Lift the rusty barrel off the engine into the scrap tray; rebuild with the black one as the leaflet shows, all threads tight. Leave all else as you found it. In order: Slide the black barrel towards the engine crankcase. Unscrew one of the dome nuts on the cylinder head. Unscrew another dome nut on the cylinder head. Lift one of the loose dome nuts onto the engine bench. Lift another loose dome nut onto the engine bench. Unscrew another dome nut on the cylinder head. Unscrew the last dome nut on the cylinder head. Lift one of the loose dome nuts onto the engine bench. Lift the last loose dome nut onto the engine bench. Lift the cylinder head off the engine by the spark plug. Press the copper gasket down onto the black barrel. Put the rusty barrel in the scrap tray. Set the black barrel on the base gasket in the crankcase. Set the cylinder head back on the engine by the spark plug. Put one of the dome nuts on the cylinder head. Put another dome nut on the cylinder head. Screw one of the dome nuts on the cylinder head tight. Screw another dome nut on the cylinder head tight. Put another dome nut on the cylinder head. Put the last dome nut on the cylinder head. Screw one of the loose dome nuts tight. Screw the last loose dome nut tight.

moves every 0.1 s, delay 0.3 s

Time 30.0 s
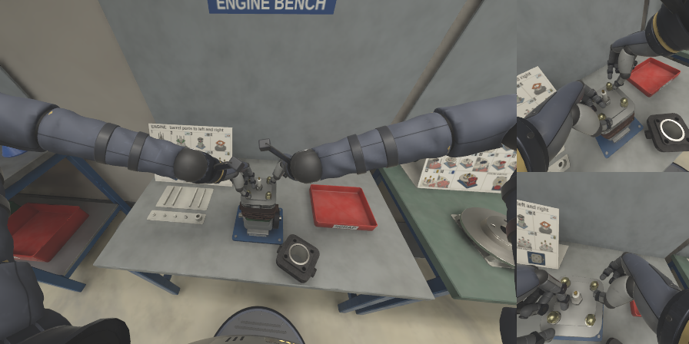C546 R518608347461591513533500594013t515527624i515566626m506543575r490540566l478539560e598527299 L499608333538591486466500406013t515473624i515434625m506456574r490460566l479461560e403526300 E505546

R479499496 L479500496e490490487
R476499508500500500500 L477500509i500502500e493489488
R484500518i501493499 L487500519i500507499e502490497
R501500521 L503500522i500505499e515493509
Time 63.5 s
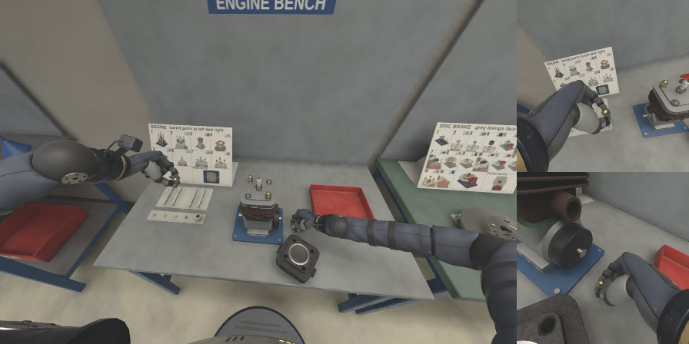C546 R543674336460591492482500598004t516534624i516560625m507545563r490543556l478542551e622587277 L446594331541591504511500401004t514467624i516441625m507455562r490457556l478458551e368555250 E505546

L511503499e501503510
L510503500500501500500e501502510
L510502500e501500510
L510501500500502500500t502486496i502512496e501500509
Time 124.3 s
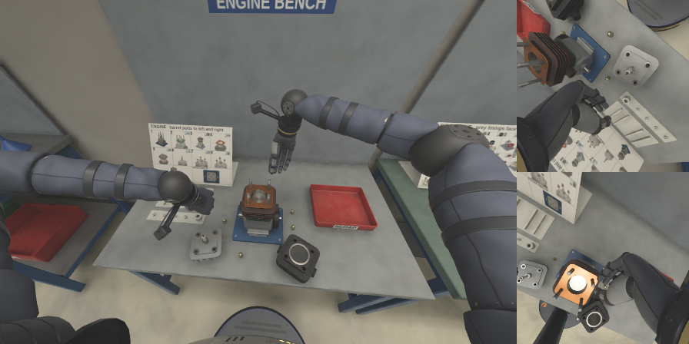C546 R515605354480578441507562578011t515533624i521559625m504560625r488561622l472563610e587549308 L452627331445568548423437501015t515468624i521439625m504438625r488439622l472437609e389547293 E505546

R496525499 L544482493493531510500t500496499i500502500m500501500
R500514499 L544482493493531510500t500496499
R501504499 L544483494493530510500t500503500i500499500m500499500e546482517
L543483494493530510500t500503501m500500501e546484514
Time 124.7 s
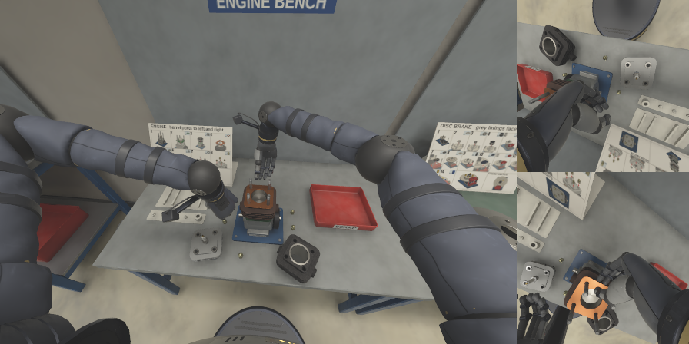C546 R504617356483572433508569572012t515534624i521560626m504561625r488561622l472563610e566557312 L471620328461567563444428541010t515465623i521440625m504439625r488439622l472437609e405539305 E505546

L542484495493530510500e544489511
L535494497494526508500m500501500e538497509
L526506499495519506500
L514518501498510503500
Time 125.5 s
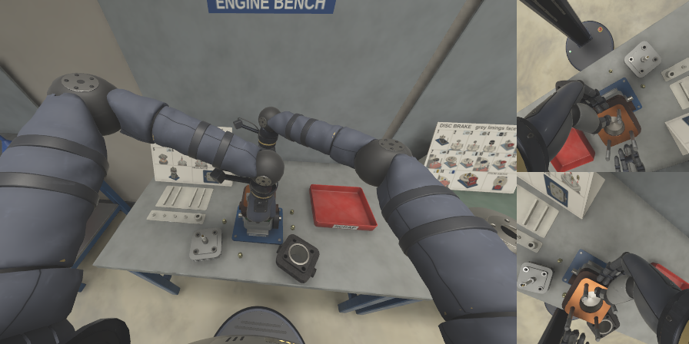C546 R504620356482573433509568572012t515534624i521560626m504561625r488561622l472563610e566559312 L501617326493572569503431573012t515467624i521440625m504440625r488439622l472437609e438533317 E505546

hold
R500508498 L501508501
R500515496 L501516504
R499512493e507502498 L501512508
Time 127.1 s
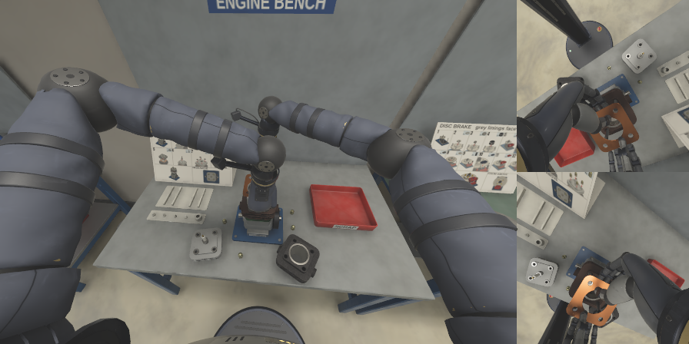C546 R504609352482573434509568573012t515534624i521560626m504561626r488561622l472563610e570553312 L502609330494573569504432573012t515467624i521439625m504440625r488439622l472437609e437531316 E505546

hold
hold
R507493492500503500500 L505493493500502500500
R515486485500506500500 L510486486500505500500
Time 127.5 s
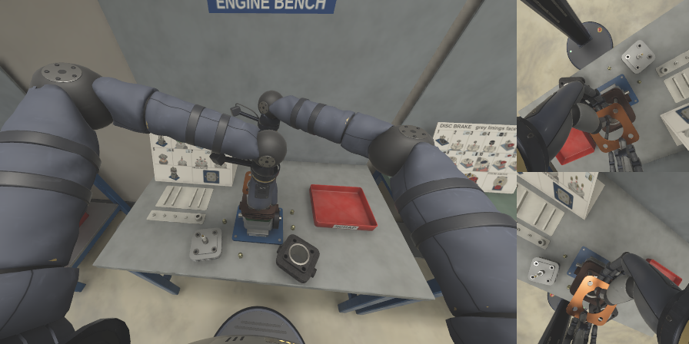C546 R504607352482573434509568572012t515534624i521560626m504561626r488561622l472563610e570551311 L502607330494573568504432573012t515467624i521439625m504440625r488439622l472437609e436529316 E505546

R522482480500507500500 L514482481500507500500e509486496
R525482477500508500500e539487489 L517483478500509500500
R527485475500509500500e541487486 L518486476500510500500
R527490474500510500500e541492484 L517491476500510500500
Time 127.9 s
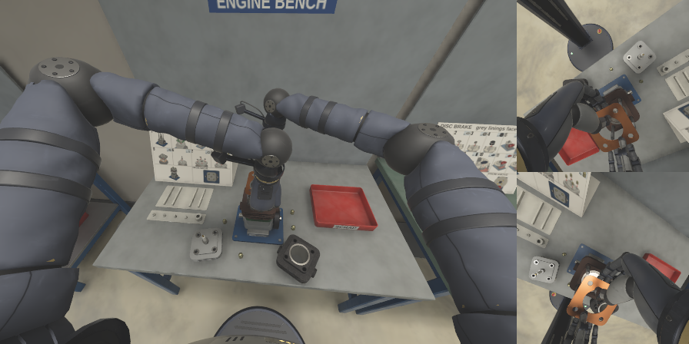C546 R508603348478573435513568572012t515534624i521560626m504561626r488561622l472563610e577550310 L505603326497573569507432573012t515467624i521439625m504440625r488439622l472437609e438527315 E505546

R527499474499510500500e540498482 L517498476500510500500
R527506474499510500500e537500481 L518506477500510500500
R526515475499509500500 L518515479500509500500
R523521478500508500500 L516521480500508500500
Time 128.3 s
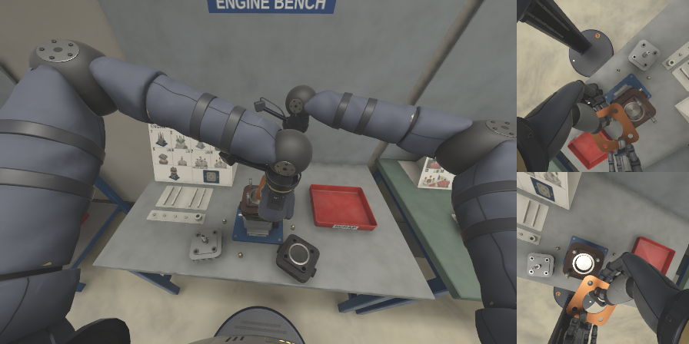C546 R520598337469573439523568570012t515534624i521560626m504561626r488561622l472563610e594545305 L513597316508573568518432571012t515467624i521439625m504440625r488439622l472437609e444522314 E505546

R519526481500507500500 L513526483500507500500
R516528484499506500500 L510529486500506500500
R513531486499505500500 L509530488499506500500
R512532488500504500500 L509531489499505500500e517524505
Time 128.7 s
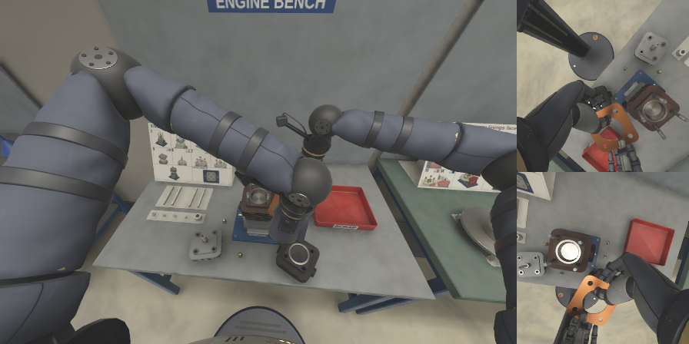C546 R530605327460573444532568566012t515534624i521560626m504561626r488561622l472563610e609547297 L521604307516572567528431567012t515467624i521439625m504440625r488439622l472437609e454524315 E505546

R513532488500504500500 L509532490500504499500e511537508
R512532487500505500500 L508532490500505499500e507547508
R511533487500505500500 L508532489500505500500e507551505
R512532488500504499500 L508532489500504500500
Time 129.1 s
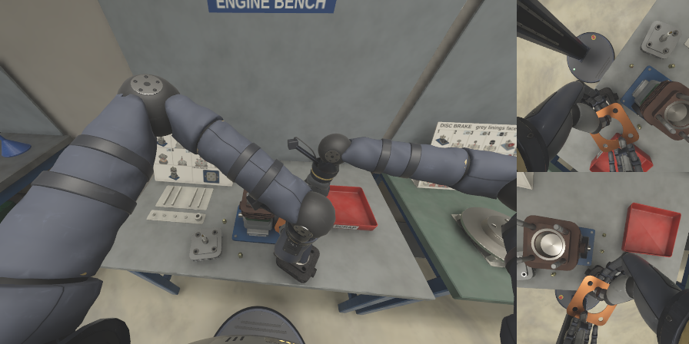C546 R536619321456572447537569563012t515534624i521560626m504561626r488561622l472563610e617553291 L526618302522573565533432565012t515467624i521439625m504440625r488439622l472437609e463533317 E505546

R512530488500504499500 L507530491500504500500e503547499
R510527490500505500500 L506527492500505500500e497554497
R506524493 L504524494e497544495
R503521496 L503521496e499533494
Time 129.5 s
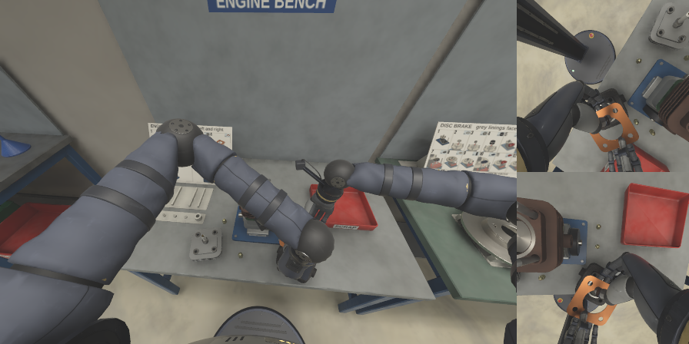C546 R541633315453572450542569560012t515534624i521560626m504561626r488561622l472563610e622560286 L530633297526573564537432563012t515467624i521439625m504440625r488439622l472437609e467553319 E505546

R502520498 L502520497e496531494
R501518498 L501518499e495528493
R501511499 L500511499e496516496
hold
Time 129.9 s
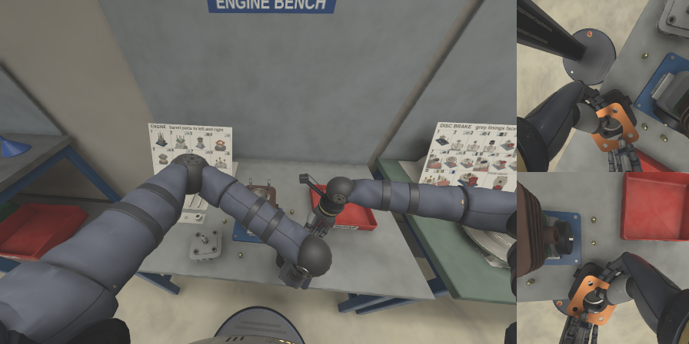C546 R544645313451572451543569558012t515534624i521560626m504561626r488561622l472563610e623566283 L532645295528573562540432562012t515467624i521439625m504440625r488439622l472437609e466576316 E505546

hold
hold
R500505501 L499505500e498506498
R500509501500501500500 L499509499500501500500e496513496
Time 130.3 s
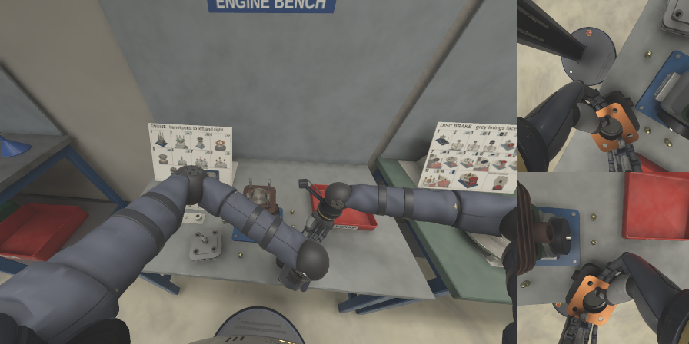C546 R544648312451572451544569558012t515534624i521560626m504561626r488561622l472563610e623567283 L532647294528573562540432561012t515467624i521439625m504440625r488439622l472437609e465580315 E505546

R500510501 L499510499e496515495
R501509501 L499509499e496513496
R501507502 L498507498e497509497
R502506503m499506503 L497506497m500495502
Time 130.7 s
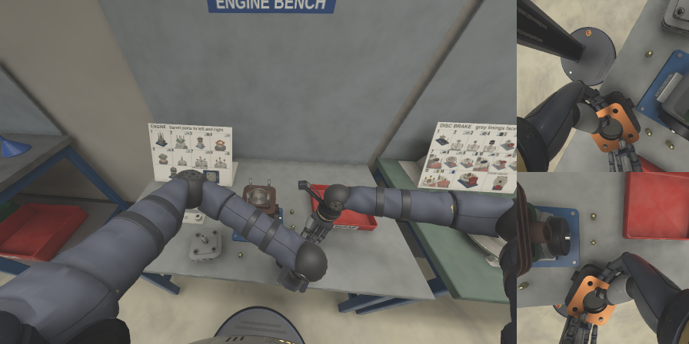C546 R544650313451572452544569558011t515534624i521560626m504559625r488561622l472563610e622568284 L531650294529573562540432561012t515467624i521439625m504440625r488439622l472437609e464583314 E505546

R503501503m499508504 L497501496
R502495502500499500500 L497495494500499500500
Rm500501500 L498494495m500500501
R500498500i501500499m500499499 Lm500501500
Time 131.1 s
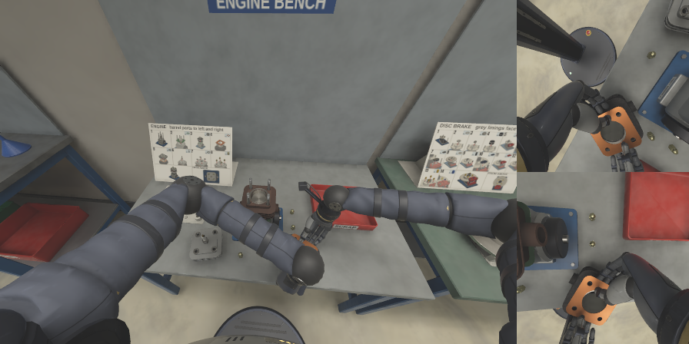C546 R545653314451572451544569558011t515534624i521560626m504560625r488561622l472563610e622569284 L530652293529573562540432561012t515467624i521439625m504440625r488439622l472437609e462587313 E505546

hold
hold
Ri500501500
hold
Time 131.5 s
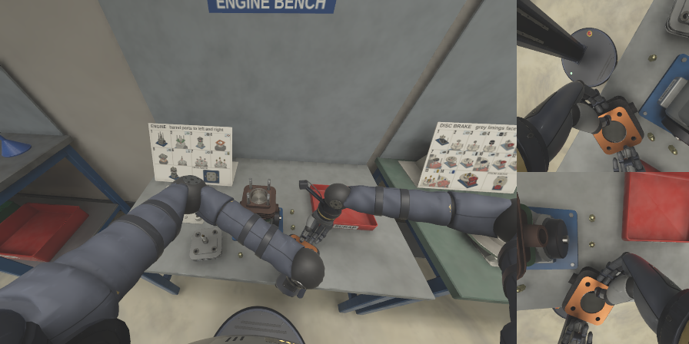C546 R545651314451572451544569558012t515534624i521560625m504561625r488561622l472563610e622569284 L530651291529573562539432562012t515467624i521439625m504439625r488439622l472437609e463587313 E505546

hold
R499499499
R499500499
R499500499
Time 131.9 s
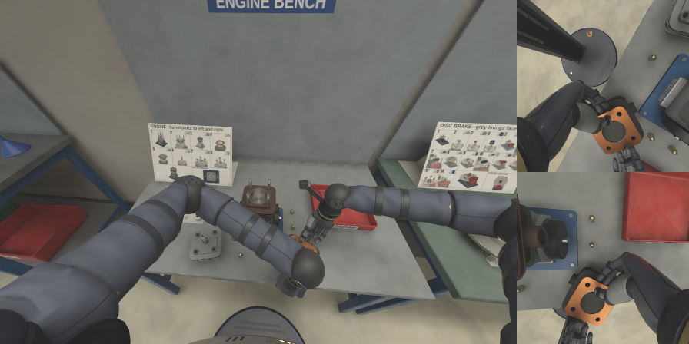C546 R545651314451572451544569558012t515534624i521560625m504561625r488561622l472563610e622569284 L530651291528573562539432562012t515467624i521439625m504440625r488439622l472437609e462587313 E505546

hold
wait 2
R502492503 L498491497
R505482506 L497481495
R506471507e506483497 L496471494
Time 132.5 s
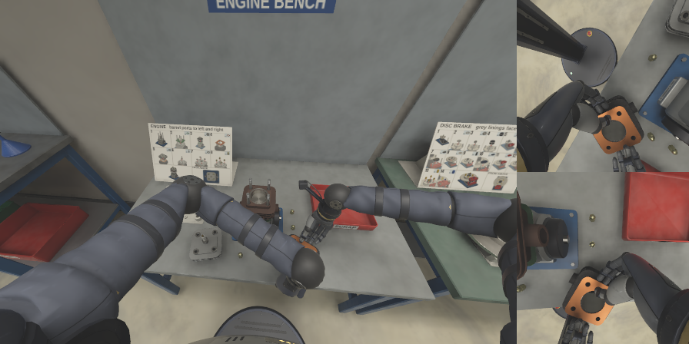C546 R545651314451572451544569558012t515534624i521561625m504561625r488561622l472563610e622569284 L530651291529573562539432562012t515467624i521439625m504440625r488439622l472437609e462587313 E505546

R505464506e506480497 L495464493
R504462506e505482497 L495463494
R503467505500500500500e504485497 L496469495
R502480503 L498482497
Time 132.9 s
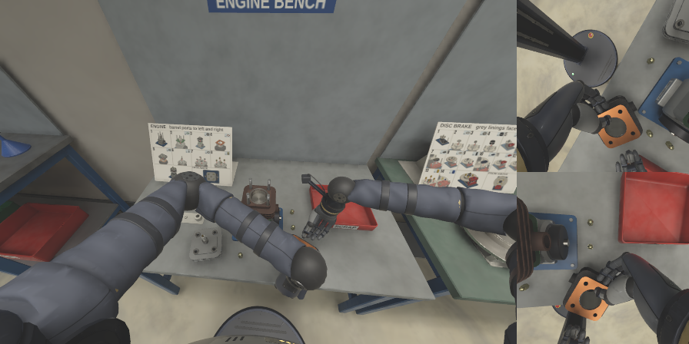C546 R547644316451572451544569558012t515534624i521561625m504561625r488561622l472563610e624565283 L529643290529573562539432562012t515467624i521439625m504440625r488439622l472437609e462584314 E505546

L499494499
hold
hold
R499500500
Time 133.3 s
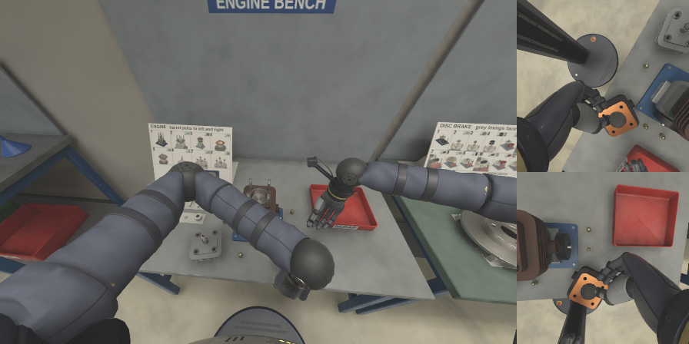C546 R548630318451573452544568558012t515534624i521561625m504561625r488561622l472563610e626558282 L527630287529573562539432562012t515467624i521439625m504440625r488439622l472437609e463578316 E505546

Lt514495500i501488502m499494502r500499500
Lt537479492i503458499m499472506r499485503l498495500
Lt548462477i504437488m499442500r497461502l493478499
Lt536449462i504438476m501422480r496437490l489460491
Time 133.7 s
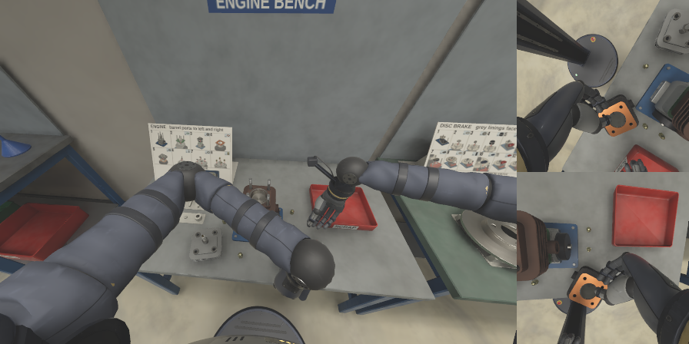C546 R548630318451572451544569558012t515534624i521561625m504561625r488561622l472563610e626558282 L527630287528573562539432562012t515467624i521439625m504440625r488439622l472437609e463578316 E505546

L500500500t505447456i503458473r496439479l488454483
Lt492465470i502479481r498460479l493466482
Lt492485487i500494494m500489490l498484488
Lt497497497i499508506m500498498r500492492l500495495
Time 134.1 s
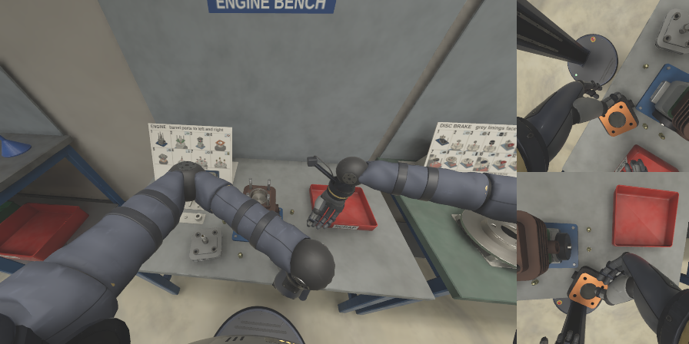C546 R548630318451572451544569558012t515534624i521561625m504561625r488561622l472563610e626558282 L527630287528573562539432562037t566432604i525378616m503383627r485401624l466416608e463578316 E505546

Lt502501501i498530515m500517509r501505503l500498497
Lt504504503i497547509m500544513r502530512l503514507
Lt503505504i498542499m500555504r503550509l507535508
Li499530492m500540496r503547497l508542502
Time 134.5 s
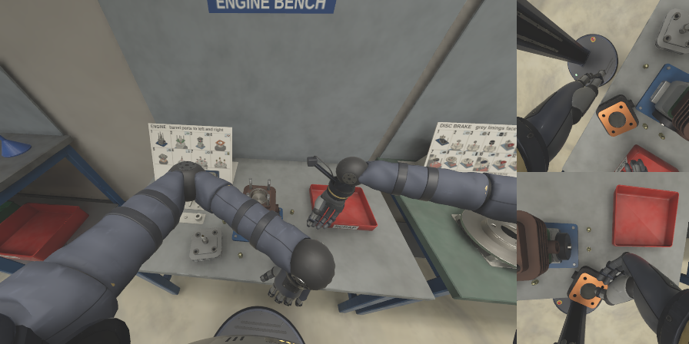C546 R548630318451572451544569558012t515534624i521561625m504561625r488561622l472563610e626558282 L527630287528573562539432562028t560399575i526361601m504351606r483360603l459383591e463578316 E505546

Lt502503502i500514494m500520494r502530492l505531494
Li500507498m500507498r501513495l502516493
Lm500505497r500506498
Lr500503499
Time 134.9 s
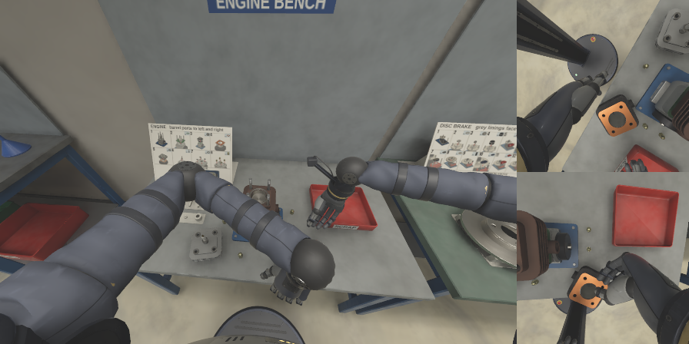C546 R548630318451572451544569558012t515534624i521561625m504561625r488561622l472563610e626558282 L527630287528573562539432562000t562403579i523412607m504407615r486408612l466415598e463578316 E505546

Rt514506499i500512502m500505502r500501500
Rt538522491i502542499m500529506r499515503l499505500
Rt548539476i504563488m500564498r497539502l494518500
Rt535551462i504562476m501575483r496563490l489543490
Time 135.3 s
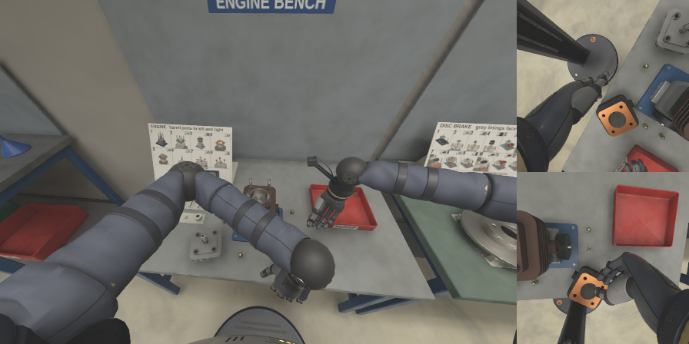C546 R548630318451572451544569558012t515534624i521561625m504561625r488561622l472563610e626558282 L527630287528573562539432562000t564404580i523419605m504416611r487421606l468431591e463578316 E505546

Rt505552456i503542473m501561472r496561479l487546482
Rt492535470i502521481r498540479l494538478
Rt491515488i501506494m500509492r499518487l499514490
Rt496503499i500492506m500496503r500508492l501505496
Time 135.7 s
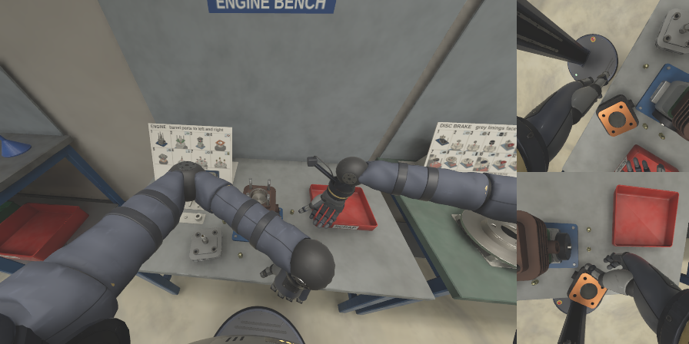C546 R548630318451572451544569558037t566569603i525622616m503621626r485599624l466583609e626558282 L527630287528573562539432562000t564405580i523419605m504416611r487422606l468431591e463578316 E505546

Rt501498502i498470515m500478514r501495503l501497502
Rt501497503i497453509m500457513r503469512l503483508
Rt507494502i498458499m501448503r503450509l506465507
Rt504496501i499470492m501459493r503453497l507458499
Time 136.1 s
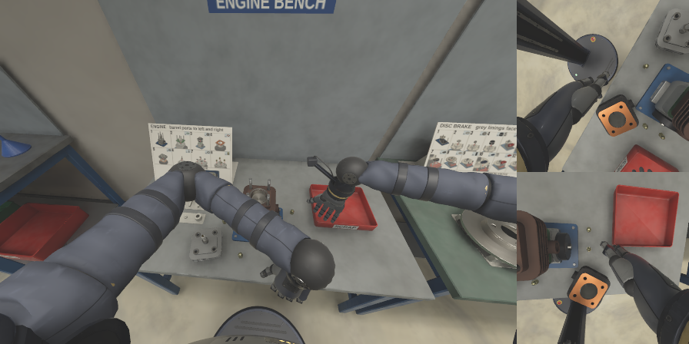C546 R548630318451572451544569558027t559602575i527639601m504649607r483640602l460617591e626558282 L527630287528573562539432562000t564405580i523419605m504416611r487422606l468431591e463578316 E505546

Rt504497500m500478492r501471492l504472494
Rt501498502i499493498r501487495l502487495
Rm500496499r500494498l501496498
R499499502m500498499r500497499l501497498 L499499502
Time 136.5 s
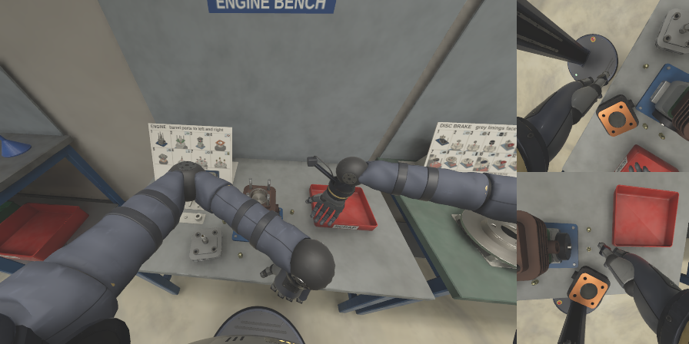C546 R548630318451572451544569558000t563597578i524588607m505593615r486592612l466583598e626558282 L527630287528573562539432562000t564405580i523419605m504416611r487422606l468431591e463578316 E505546

R491495512501496501500l500498498 L493492512501497502500
R481489524503492501500 L485485523501493504500
R474486534504489502500 L478480532500489505500e480475508
R469483539504487502500 L475477537500488506500e478465509
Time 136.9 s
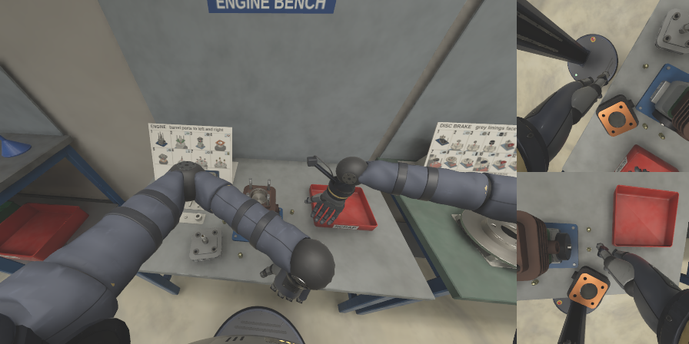C546 R548630319451572451544569558000t564595580i523581605m505584611r487579606l469570592e625558282 L527630288528573562539432562000t564405580i523419605m504416611r487422606l468431591e463578316 E505546

R467482539504486502500 L475476538501488507500e477467507
R465480536504486503500 L476475538501488507500e480463504
R463480532503486504500 L476475538501488507500e481465502
R461479528503486505500 L476478538501488507500e481467500
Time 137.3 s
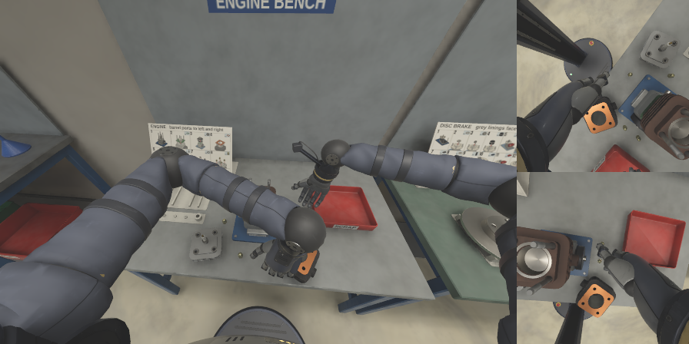C546 R538624332457574447532567568000t564595580i523581605m505584611r486579605l468568591e615557292 L518622301514574566535434567000t564405580i523419605m504416611r487422606l468431591e455567320 E505546

R459478525503486506500 L477487537501488506500e487473498
R458480522503486507500e461499517 L480498534501489506500e490487499
R459488518502487507500e460501514 L488512522500493504500e496503500
R463499514502488506500 L496521509
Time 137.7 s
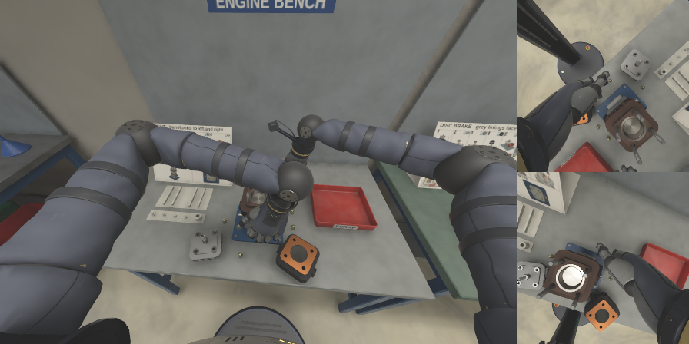C546 R522616347465574442512565575000t564595580i523581605m505584611r486579605l468568591e598556304 L506611318493574567530437572000t564405580i523419605m504416611r487422606l468431591e445553321 E505546

R477515506501493504500 L500516502
R492521500
R501515498
hold
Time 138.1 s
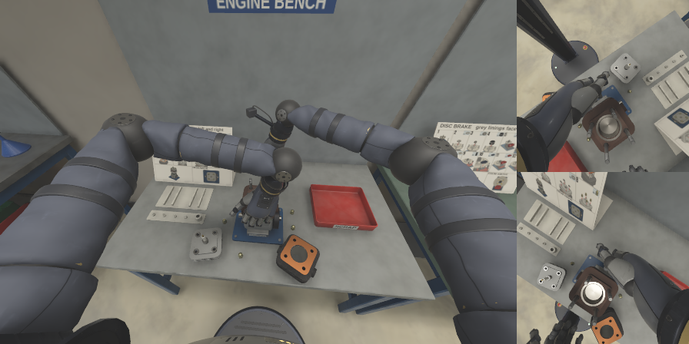C546 R504610355471572437489563577000t564595580i523581605m505584611r486579605l468568591e580557310 L500615328482573566525438575000t564405580i523419605m504416611r487422606l468431591e443551320 E505546

hold
R499500500
hold
hold
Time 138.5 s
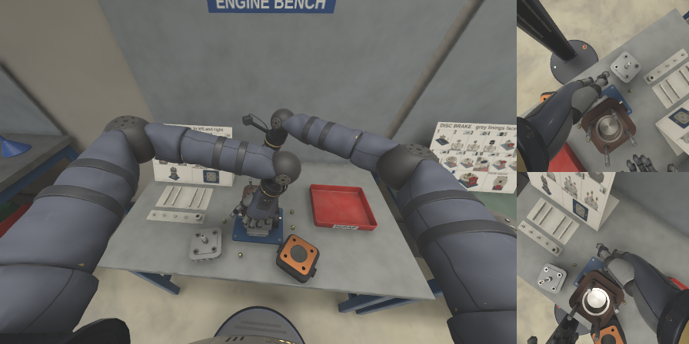C546 R502616355471572437487562577000t564595580i523581605m505584611r486579605l468568591e578561310 L500616328482572566525438574000t564405580i523419605m504416611r487422606l468431591e442552321 E505546

R500513498 L501514501
R500528497 L501528502
R500537496 L500536504
R499538497e497516498 L500538505
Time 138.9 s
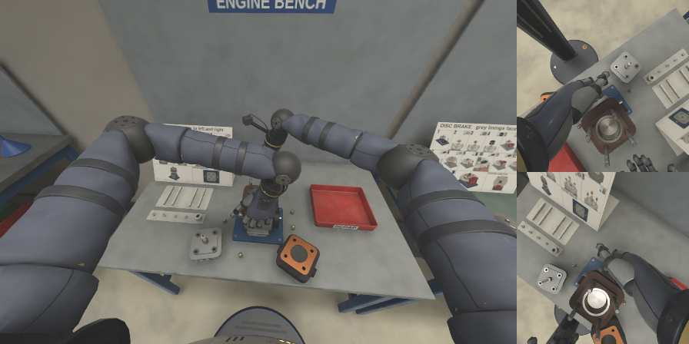C546 R502616355471572437487562577000t564595580i523581605m505584611r486579605l468568591e578561310 L500616328482573566525438574000t564405580i523419605m504416611r487422606l468431591e443552320 E505546

R499533496 L500533504
R500525495 L501525503
R500517492 L501516506
R499509489 L501509510
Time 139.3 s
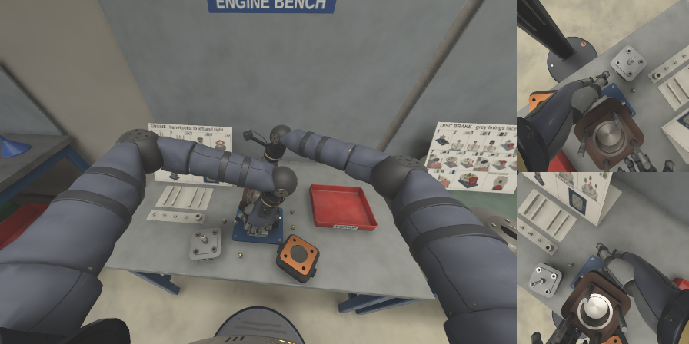C546 R502631353471572437487562577000t564595580i523581605m505584611r486579605l468568591e577568309 L500631330482572566525438574000t564405580i523419605m504416611r487422606l468431591e444560320 E505546

R499503487 L501503513
R499500486 L501500513
R499496491 L501495508
R500492496 L501491503
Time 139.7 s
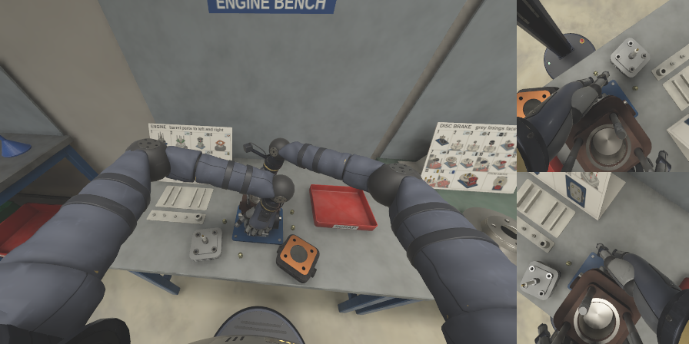C546 R502639350471572437487562577000t564595580i523581605m505584611r486579605l468568591e578572308 L500639333482572567525438574000t564405580i523419605m504416611r487422606l468431591e446565320 E505546

R500490499 L500490501
R500489500 L500489501i500502499l501502499
Ri501498499 L500490500
R499492500 Li500505498
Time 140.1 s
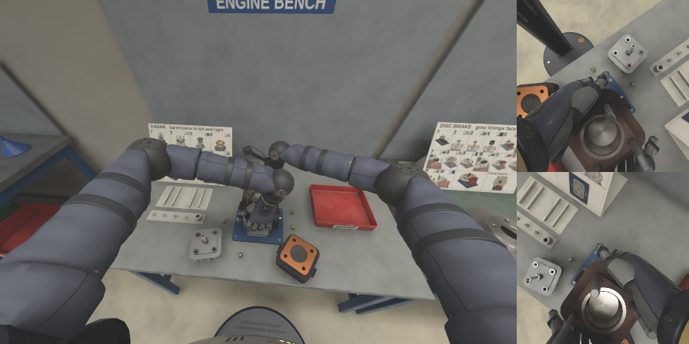C546 R501638346471572437487562577000t564595580i523581605m505584611r486579605l468569591e581571308 L501638337482573566525438574000t564405580i523418606m504416611r487421606l468430592e446564320 E505546

Ri501496498 Li500506497m501501500r500503500
Ri501495498l501496498 Li500507497r500504500l501505498
R499492500i500491493m500494496r501494496l501493494 L500490499i500510493m500507496r501508495l501508494
R499485500m500493495 L500484499t499499500m500507495l501507494
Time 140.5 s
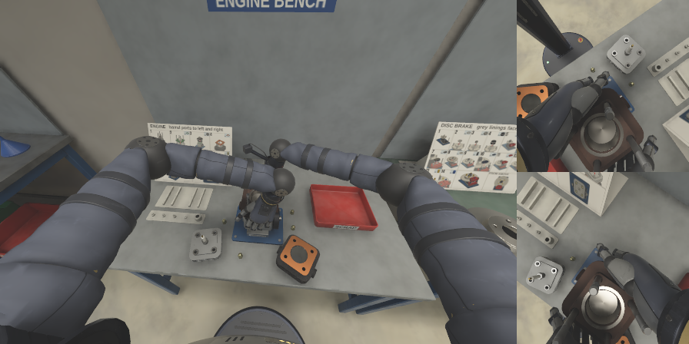C546 R501636345470571436487563576000t564595580i523584607m505584611r486579605l467572593e582571307 L501637336482572567526438574000t564405580i523415607m504415611r487419606l468428593e446563319 E505546

R500477499t498501500m500493496r500494496 L500476499t497498499m500507496
R500469499t496502499i500493496m500494497r500495498e505479502 L501467499t496498499i500507496m500506497r500506498l501505497
R501460500t494503499m500494497r500495498l501496497 L501462499m500506497r500506498
R501457500t494503499r500495498 L501455498t496498499r500505498e494475501
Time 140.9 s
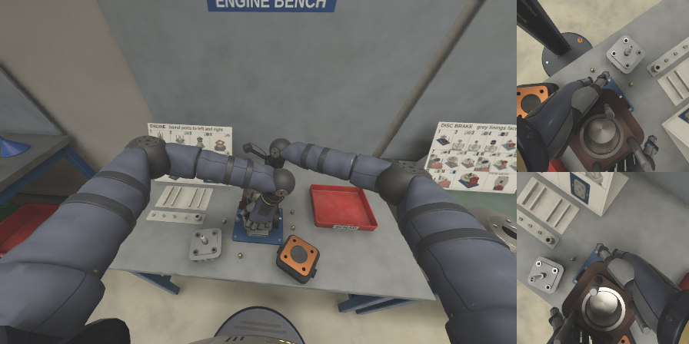C546 R501635345470570435487564576000t564595580i523581604m505581608r487576603l468569590e582571306 L500636336482572567527438574000t564404580i522419604m505418608r487422603l468431590e446563319 E505546

R501459500t495502499e503484501 L501455498t495498499m500504499e495476500
R501461499r500498499e502481501 L501458498l501503498e494479499
R502463499i501496497e502478501 L501461499i501505497e497483499
R501463499t501500500m500499500e502478502 L501460499r500502500e497483499
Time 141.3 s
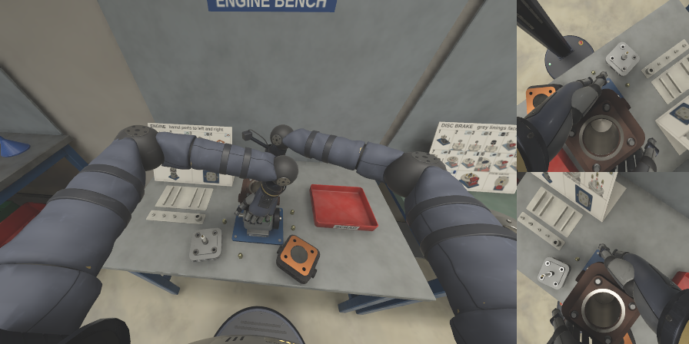C546 R501623345470570435486564576000t559598579i522580604m505576604r487573600l468568589e584563307 L501623336482572567526438574000t560402579i522420603m505421604r487425600l468432589e444556319 E505546

R501462499t502499500e500480500 L501460499t502501500m500502500e496479498
R501462499t503499501e499480500 L500460498t503501501i500504497e497468496
R501464499t503499501e499480500 L500461498t504501501e498468495
R501468499t503499501e498482500 L501466498t503501501e498478496
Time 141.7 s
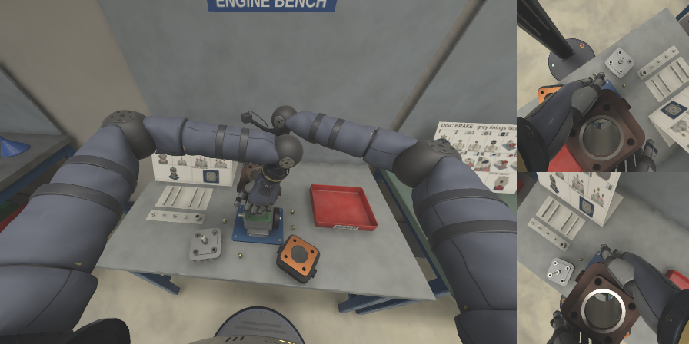C546 R501609345470570436486564576000t556599578i523580604m505575603r487571599l468568589e584557308 L501609336482572567526438574000t556400578i523420603m505422604r487426600l468432589e443548319 E505546

R500475497m500499500e498486500 L501473496t502501500e498482496
R500484497t502499500e499491500 L500481496t502501500e499484496
Re499494500 Le498492498
Rr500499500
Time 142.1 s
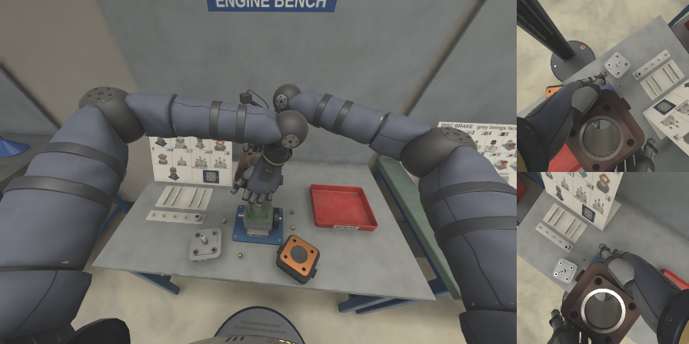C546 R502596346470570436487564576000t560598579i523580603m505575603r487571598l468568589e584550307 L501596336482572567526438574000t560402579i523420603m505422604r487426600l468432589e443537318 E505546

R500494497
Rt501500500 Lt501501500
B500500497
B500500493
